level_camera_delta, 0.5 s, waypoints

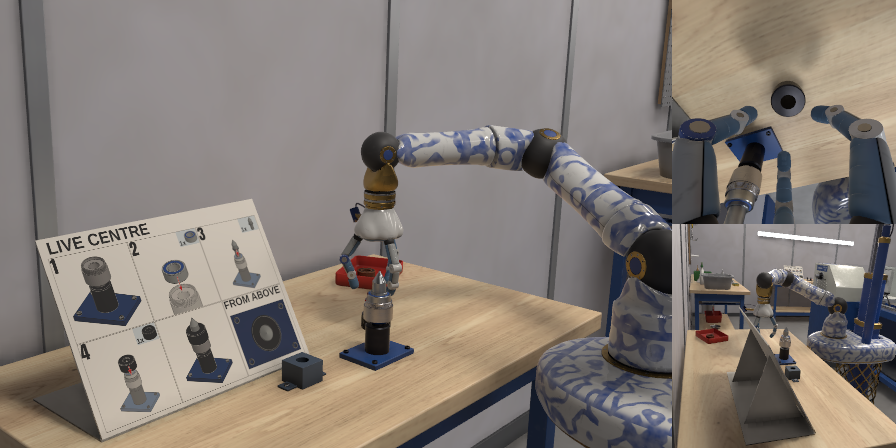R 88 489 1517, 0 100 -1, 100 0 -3, 69, tips 0 -42 147, 37 21 147, -37 22 146. Base. Camera 1445, 0 24 97, 100 -2 0

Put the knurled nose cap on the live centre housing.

R500576514500495500499t500500500i500500500m500500500 B500500500
